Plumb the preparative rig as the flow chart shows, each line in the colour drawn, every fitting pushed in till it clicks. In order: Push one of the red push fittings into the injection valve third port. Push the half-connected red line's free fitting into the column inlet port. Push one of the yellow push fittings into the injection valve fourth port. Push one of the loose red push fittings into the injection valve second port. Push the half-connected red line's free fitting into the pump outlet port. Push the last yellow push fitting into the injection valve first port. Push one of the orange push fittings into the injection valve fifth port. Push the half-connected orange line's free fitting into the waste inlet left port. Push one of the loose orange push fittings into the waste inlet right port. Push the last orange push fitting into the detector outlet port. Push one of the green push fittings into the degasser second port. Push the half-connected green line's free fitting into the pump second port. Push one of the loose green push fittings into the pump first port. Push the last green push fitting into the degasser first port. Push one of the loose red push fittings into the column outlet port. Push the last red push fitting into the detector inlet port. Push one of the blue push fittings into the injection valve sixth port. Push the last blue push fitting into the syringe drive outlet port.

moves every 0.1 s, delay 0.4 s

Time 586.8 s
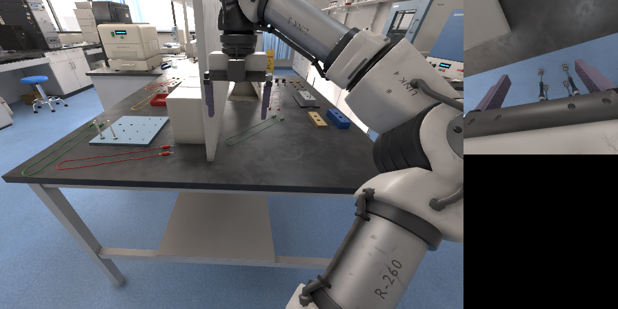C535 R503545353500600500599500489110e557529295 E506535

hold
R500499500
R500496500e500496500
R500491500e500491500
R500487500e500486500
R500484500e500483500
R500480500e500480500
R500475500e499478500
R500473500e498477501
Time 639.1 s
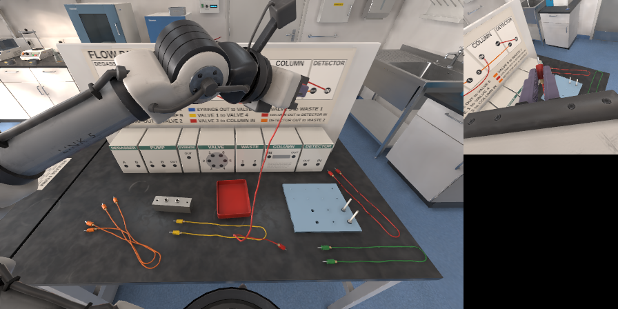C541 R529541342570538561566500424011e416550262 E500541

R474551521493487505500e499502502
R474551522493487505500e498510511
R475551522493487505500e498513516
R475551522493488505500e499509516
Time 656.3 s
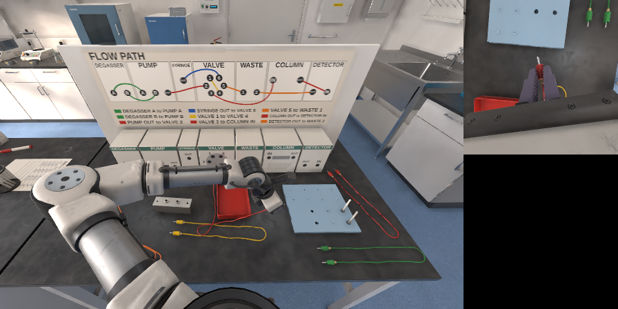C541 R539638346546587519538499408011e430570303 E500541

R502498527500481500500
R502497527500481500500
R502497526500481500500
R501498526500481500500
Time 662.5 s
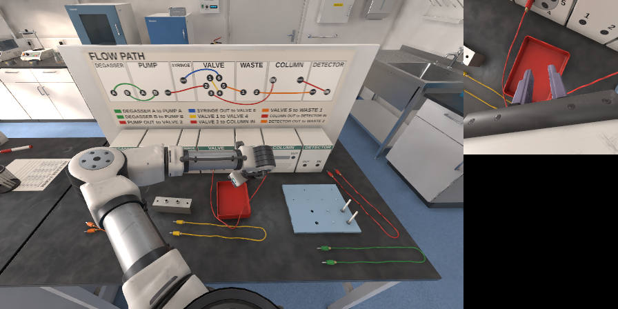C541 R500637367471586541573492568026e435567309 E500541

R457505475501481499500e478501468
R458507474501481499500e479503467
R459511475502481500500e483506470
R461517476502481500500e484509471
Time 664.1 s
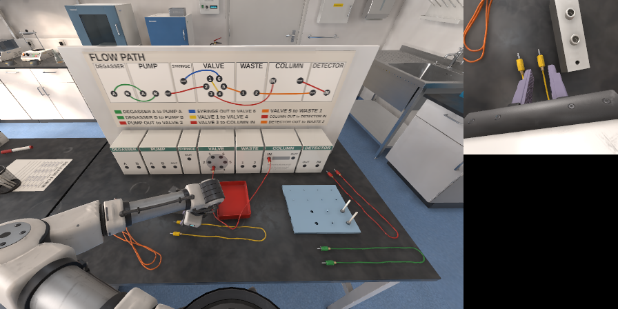C541 R456655340451586517506484599026e416578279 E500541

R491516503
R494511502e500501500
R497505501e500500500
hold
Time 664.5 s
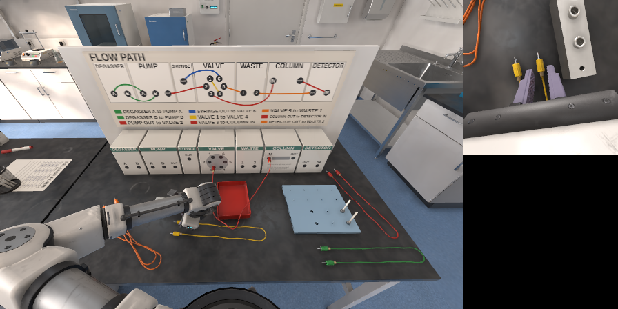C541 R453662342451586517506485599020e415582278 E500541

hold
hold
hold
hold
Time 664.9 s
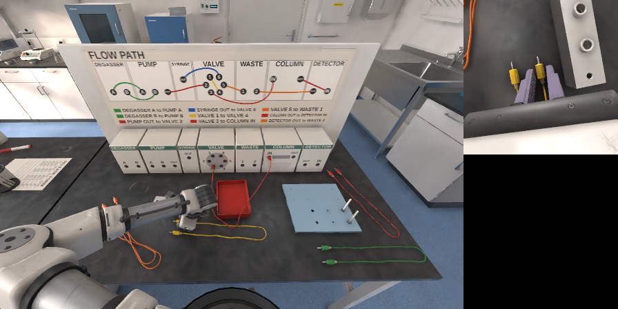C541 R451663342451585517507484599020e415581278 E500541

R500500500500500500480
hold
hold
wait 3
R500497498
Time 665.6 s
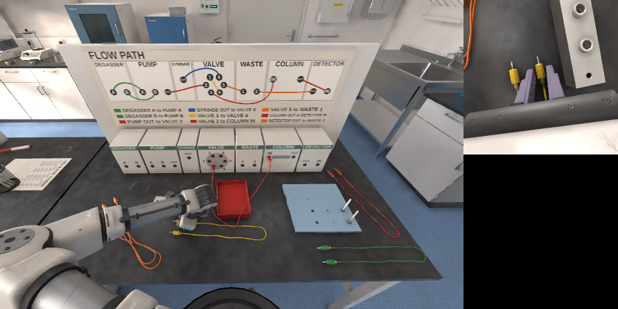C541 R451663343451586517507484599012e415581278 E500541

R499490496
R499482493
R499475490e498482491
R499473490
R499475490
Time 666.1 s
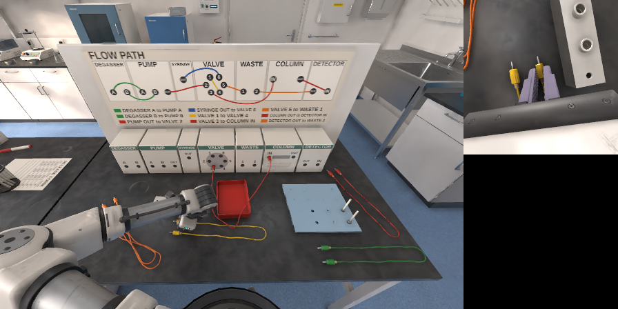C541 R451663342451586517507484599011e415580277 E500541

R499484493
R500492497
hold
hold
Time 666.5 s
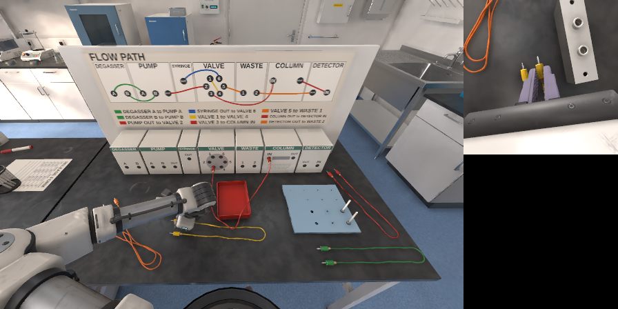C541 R451655338451586517507484598011e413575273 E500541

R500500500
R502494503500503500500
R505485507499510500500
R510479513498515500500e503481502
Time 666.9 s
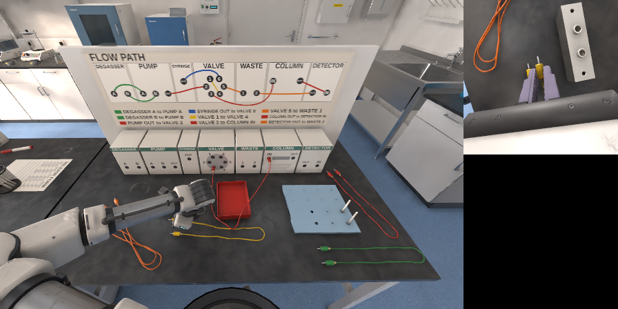C541 R451651337451586517507484599011e413574272 E500541

R515480517498518500500
R519484520498518501500
R521489522498519501500
R523493522498519501500
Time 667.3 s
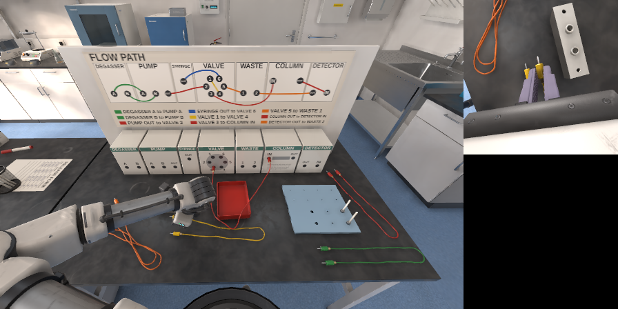C541 R453646340453586522518486597011e414570272 E500541

R524496523499519500500e507496516
R525498523499518500500e508496518
R524499522499518501500e508498518
R524500522499519501500e508499517
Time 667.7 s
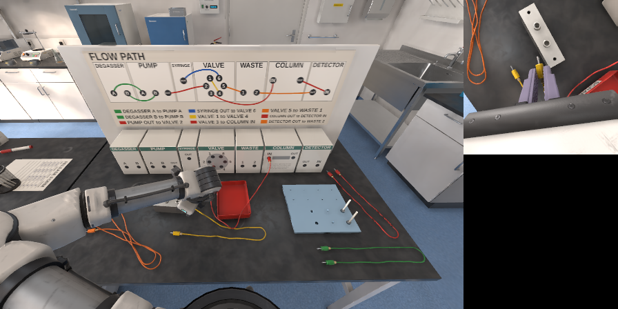C541 R461641348459586530544489589011e416566277 E500541

R524501522499519501500e508499516
R523500523499519501500
R523500523499519502500
R522501523499519502500
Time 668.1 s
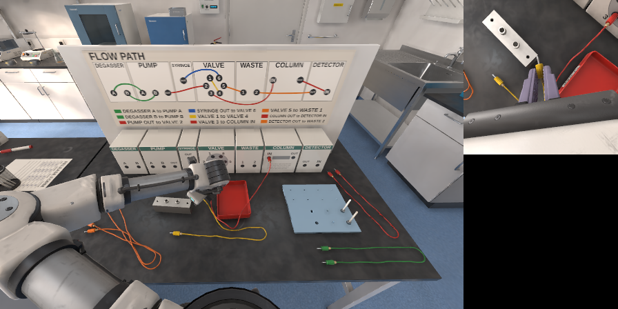C541 R471640358467586539565491575011e419564285 E500541

R521503524499518501500
R518504526499518501500e508501514
R515505528499519502500e508499513
R511506529500519502500e507502511
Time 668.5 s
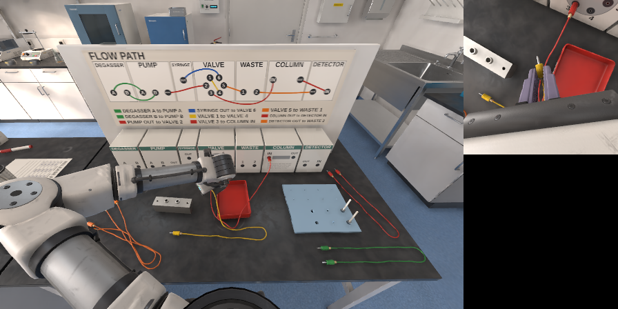C541 R480640367476586545583494555011e423564292 E500541

R507509530500519501500e505507509
R503510531500519501500e504508508
R501512531500518502500e504507508
R500515528500515502500
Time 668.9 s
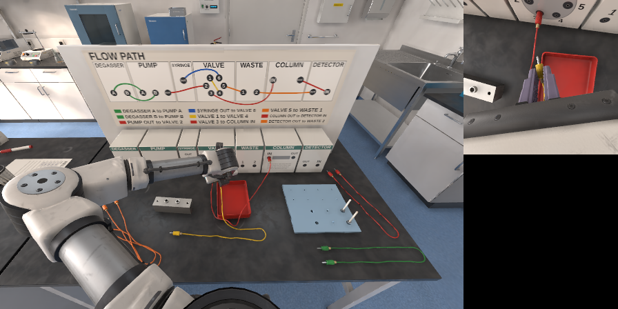C541 R487642378487587548595497531011e426565297 E500541

R500519525500510501500
R499519520500506500500
R500517514
R500511509
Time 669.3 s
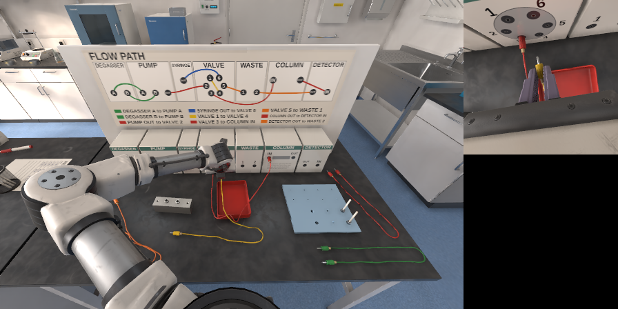C541 R487647391497587550600500507011e428568301 E500541

hold
hold
hold
R500500504
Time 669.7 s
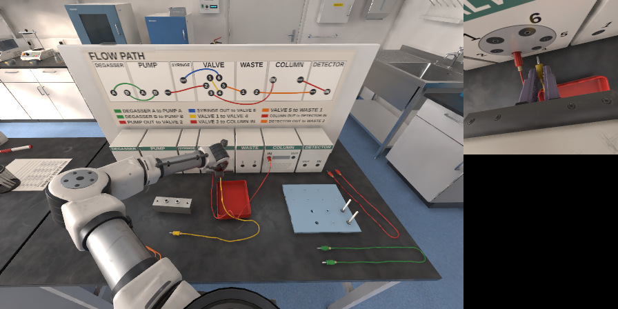C541 R487654397500587550600500502011e430574305 E500541

R500500508
R500499509e506498507
R500499508
R500499507
R500501508
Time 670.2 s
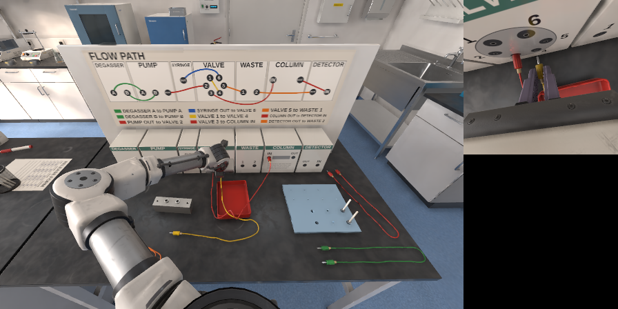C541 R487654399499587550600500502011e431575306 E500541

R500501510
R499501510
R499500511
R499500513
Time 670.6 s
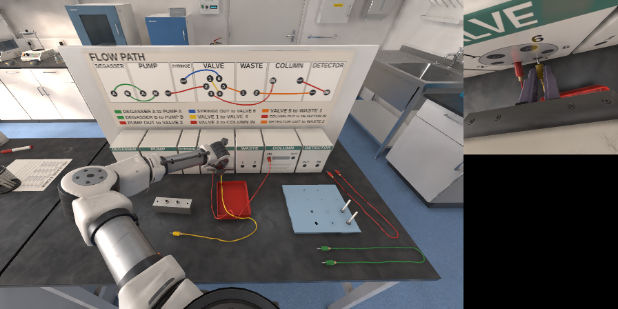C541 R487655402499587550600500502011e432575308 E500541

hold
hold
R499500506
R499500503
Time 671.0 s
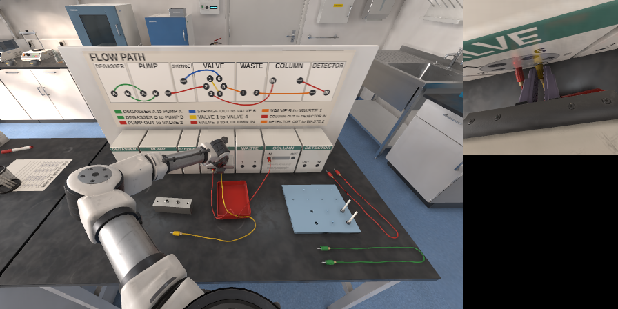C541 R487655404500588548600500502011e434575309 E500541

hold
R500500503
hold
hold
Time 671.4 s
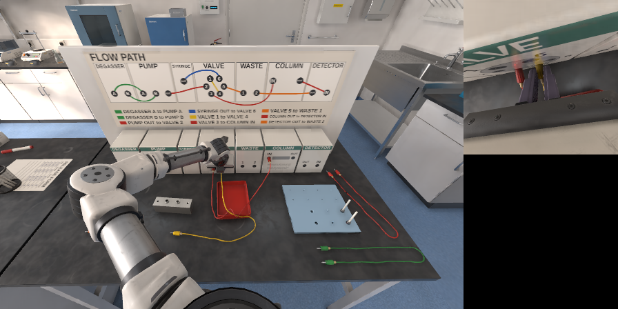C541 R487655404499588548600500502011e434576309 E500541

R500500504
R500501506
R500501508
R500501511
hold
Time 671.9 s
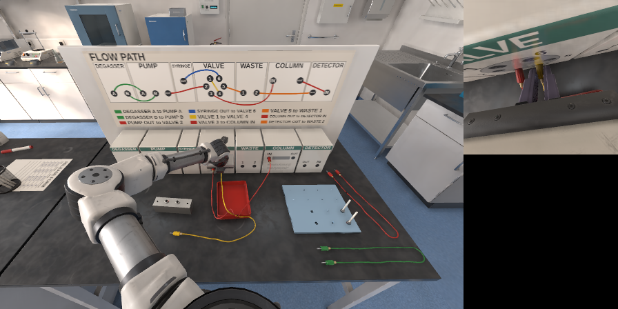C541 R487655404499587549600500502011e433576309 E500541

R500501510503500500500
R500501507e501499501
R500501503
hold
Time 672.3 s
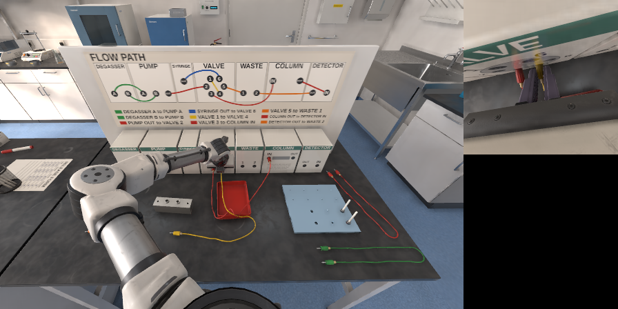C541 R487655404499588547600500502011e434576310 E500541

R500501503
hold
hold
R500501505502500500500
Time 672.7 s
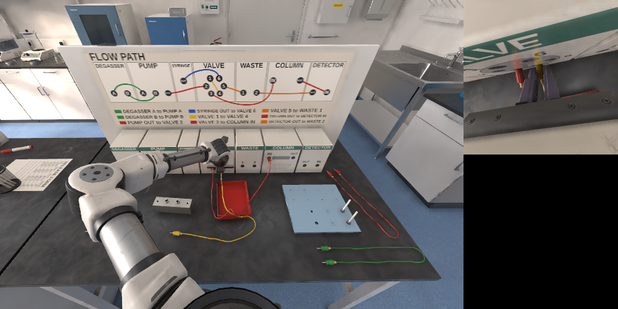C541 R487655404499587549600500502011e434575309 E500541

R500502507
R500502508503500500500
R500503510
hold
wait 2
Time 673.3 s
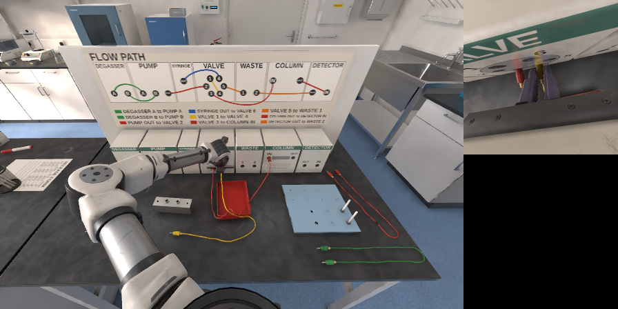C541 R487655404499587549600500502011e434575309 E500541

R500502509
R500501505502500500500
R500500502501500500500
hold
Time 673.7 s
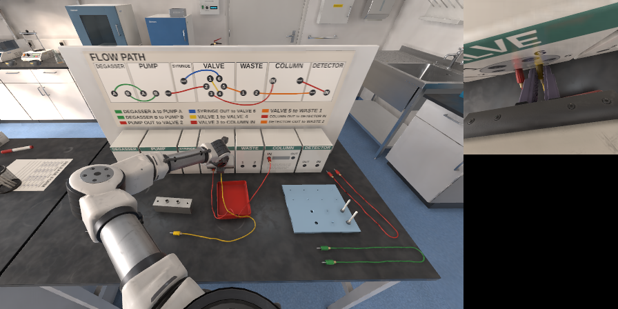C541 R487655405499587549600500502011e434575309 E500541

hold
R500500500
R500500498
hold
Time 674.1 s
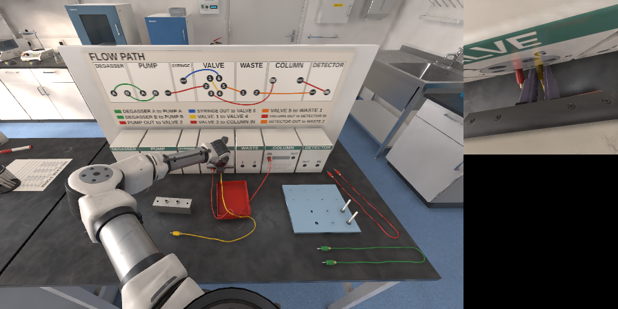C541 R487655404499587549600501502011e434575309 E500541

hold
hold
R500500498499500500515
hold
hold
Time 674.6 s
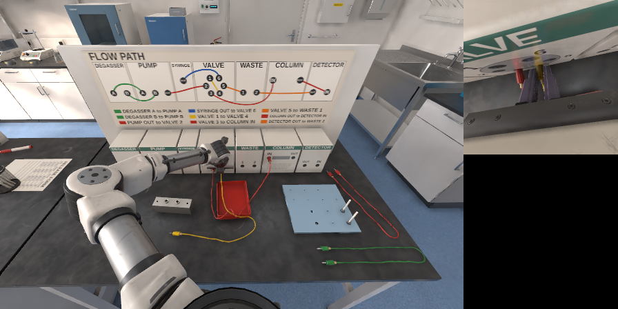C541 R487655404499586551600500502011e433575308 E500541

hold
hold
hold
R500495497
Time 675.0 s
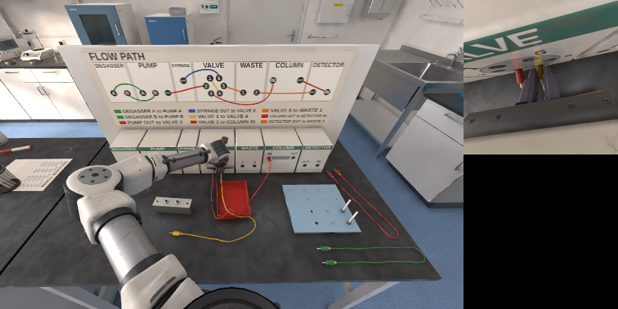C541 R487655403499587550600500502022e433575308 E500541

R500486492e496488494
R500475484e492481488
R501467476e489477483
R501463469e487474478
R500462464e486471473
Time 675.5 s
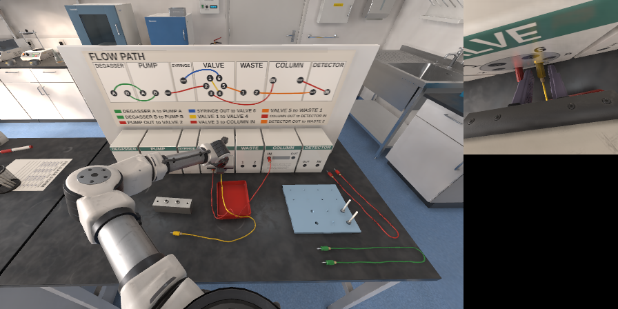C541 R487653402499587550600500502026e432573307 E500541

R500463463e488471472
R500465465e490473473
R501470470e492478476
R500475475e493488480
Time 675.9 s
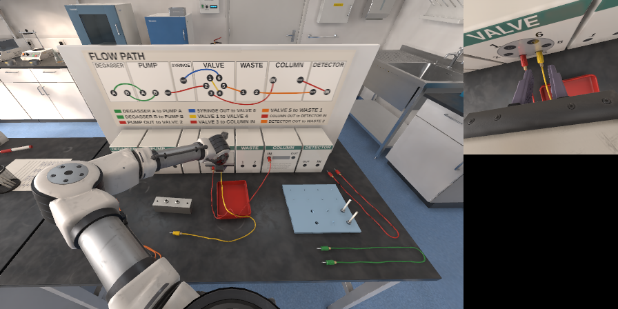C541 R487640392499587550600500502026e427563298 E500541

R500483483e493497485
R500492492
hold
hold
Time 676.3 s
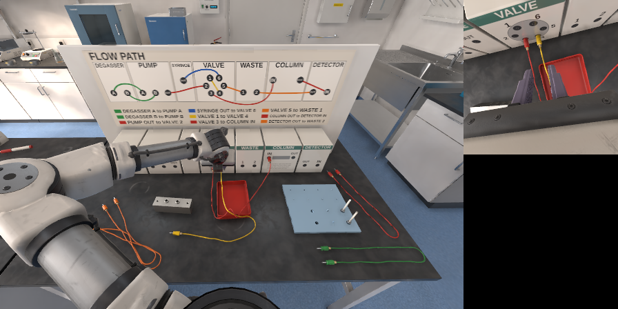C541 R488626379499586550600501502026e424554288 E500541

R500500501
hold
B500499496
B501494486
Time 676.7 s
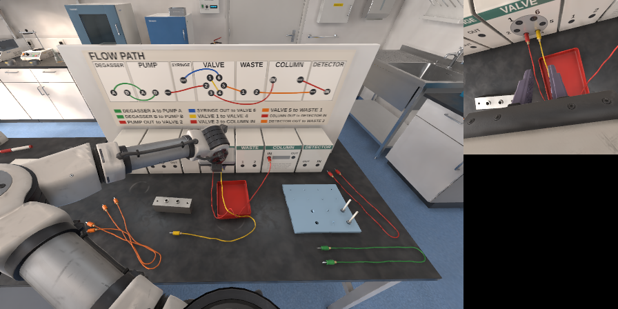C541 R488623375499587550600500502026e423554286 E500541

B503488470
B505482454
B506478441
B506474433
B506472429
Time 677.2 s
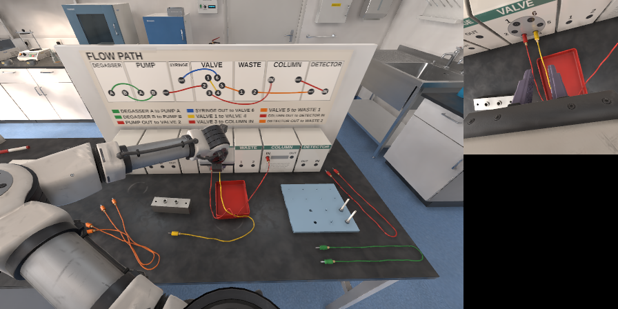C541 R488623376499587550600500502026e426554288 E500541

B506472429
B506474432
B505477440
B504482452
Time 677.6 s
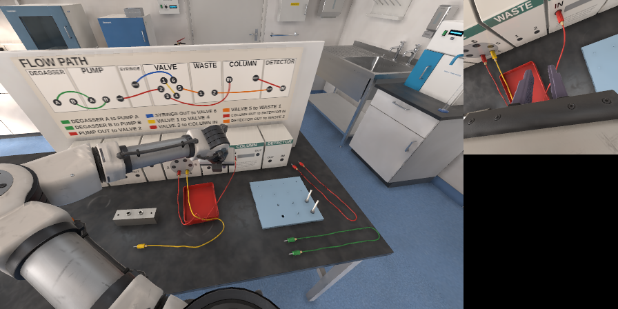C541 R488623376499587550600500502026e427554289 E500541

B503488467
B502494483
hold
hold
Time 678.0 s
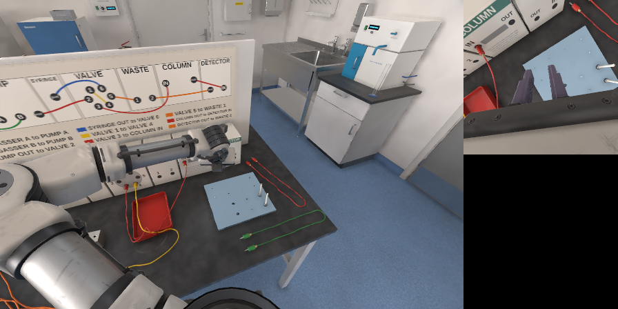C541 R488623375499587550600501502026e425554288 E500541

hold
hold
hold
R504503508500497500500
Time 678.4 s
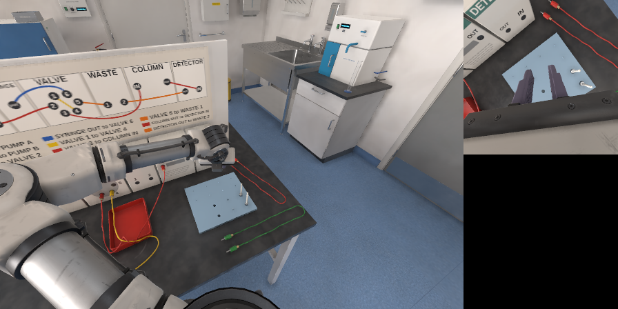C541 R488623376498587550600501502026e423554286 E500541

R509506516500494500500
R515511525500491500500
R519514531500488500500e525508541
R523516536500486500500e532509546
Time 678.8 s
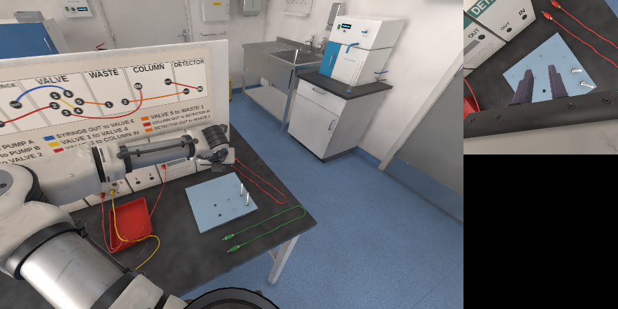C541 R488623376499587550600500502026e423554288 E500541

R525516540500484500500e538512548
R526518541501484500500e541515546
R526518542501484500500e544517543
R524520542501484500500e546520539
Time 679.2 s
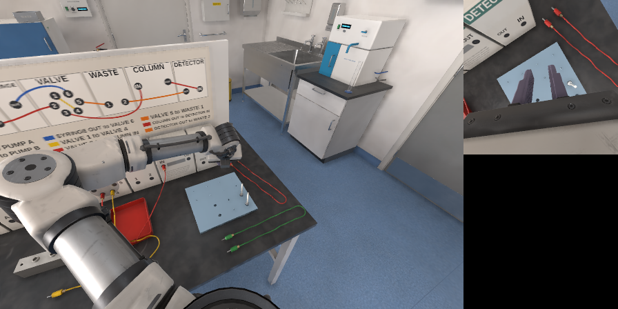C541 R494627387492587549599500516026e433557304 E500541

R521522541500484500500e547524535
R515526539500485500500e545524529
R510528535501485500500
R504529529501487500500
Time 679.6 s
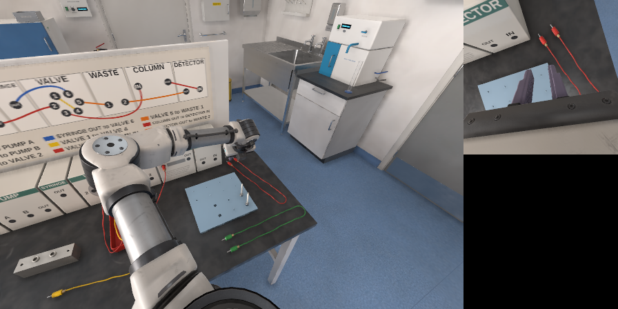C541 R504635404481587546592500538026e451565322 E500541

R499528522501489500500
R496524517501491500500
R496519512501493500500
R497510507500496500500
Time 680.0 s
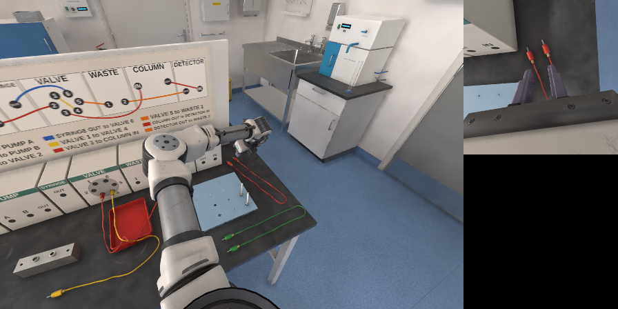C541 R510645419471587541582500557026e468574332 E500541

hold
hold
hold
hold
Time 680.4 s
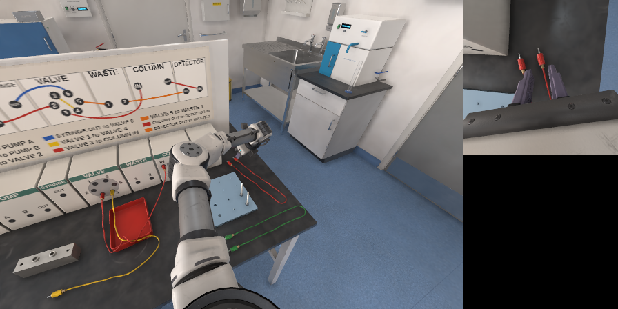C541 R509654425467587537575500567026e475581334 E500541

hold
R499500500
hold
hold
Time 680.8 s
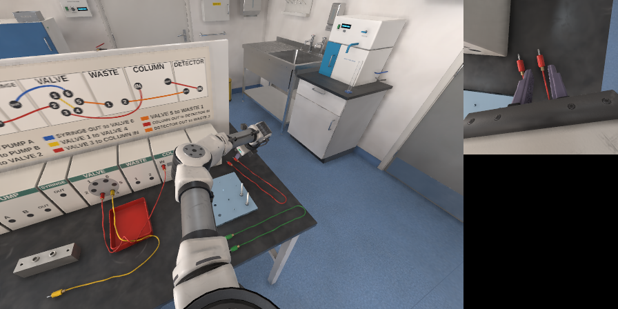C541 R509654425467587537574500567026e475581334 E500541

hold
R497509503e503503501
R495517506500499500500e507508502
R493521508
R494520508500499500500
R494515507
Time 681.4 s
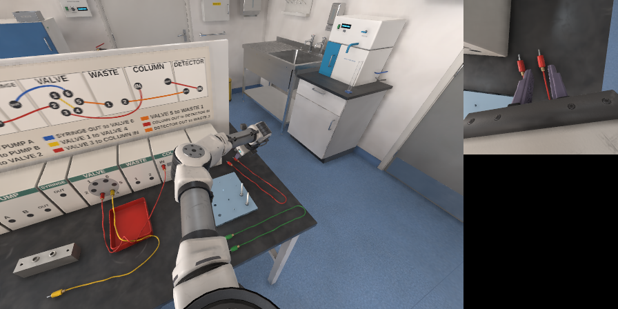C541 R508655425467587537574500567026e475582334 E500541

R496511504
R498505502
hold
hold
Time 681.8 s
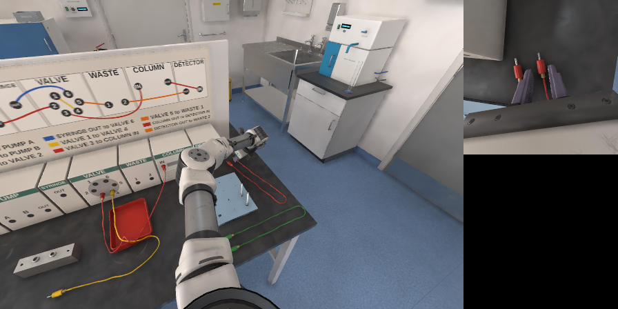C541 R506663429466587536573500568026e478587335 E500541

hold
R500500500500500500474
hold
hold
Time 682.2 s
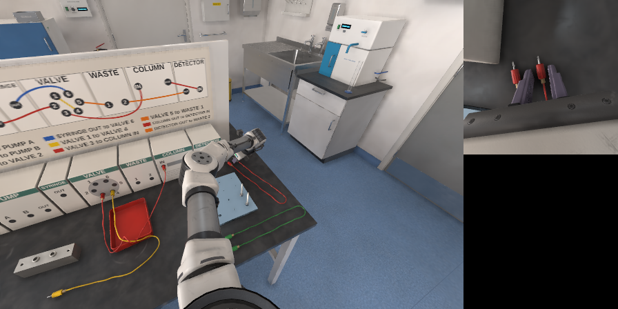C541 R505665429466587537573500568026e478588335 E500541

hold
hold
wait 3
R500499500
R500493500
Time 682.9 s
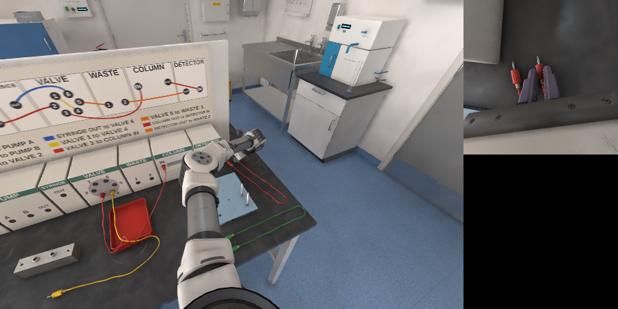C541 R505665429466587537573500568011e478588335 E500541

R500486500
R500478500
R500474500e496484500
R500474500e497482500
R499478500
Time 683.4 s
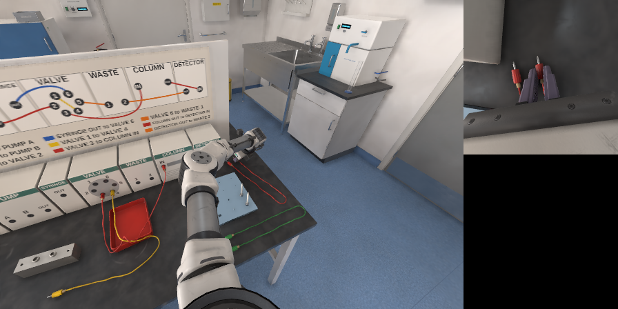C541 R505662429466587537574500568011e478587335 E500541

R500487500
hold
hold
R500500500
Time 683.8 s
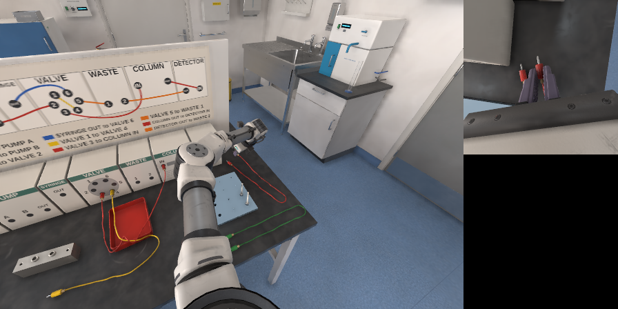C541 R505652429466587537573500568011e476580335 E500541

R500497500
R500486500502502501500
R500473500503505503500
R500459500504508504500
